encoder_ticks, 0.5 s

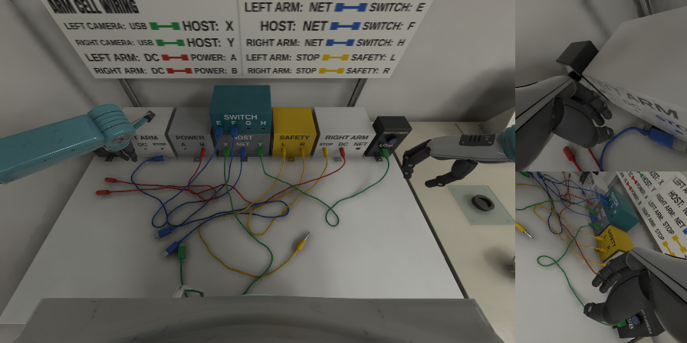R joints 83 95 -86 121 106 -50 -33, 370 -359 173, 0 0 -100, 64 77 0, 28, tips 16 25 124, 24 68 125, 7 69 125. L joints 67 55 -80 96 36 -89 114, 520 393 58, 8 -3 -100, -40 -92 -1, 11, tips 12 -34 124, 24 -60 125, 6 -60 125. Torso joints 352. Base. Head 0 55. Camera 125 0 547, 57 0 -82, 0 -100 0
2994,3134,1074,3425,3258,1481,1677,28,16,25,124,24,68,125,7,69,125,2809,2668,1141,3143,2454,1039,3348,11,12,-34,124,24,-60,125,6,-60,125,352,0,0,2048,2049,2677

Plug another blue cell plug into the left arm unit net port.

2994,3133,1075,3424,3257,1480,1677,27,16,26,124,24,68,125,7,69,125,2799,2662,1135,3131,2448,1056,3325,21,15,-30,125,24,-64,125,6,-64,125,352,0,0,2048,2049,2677
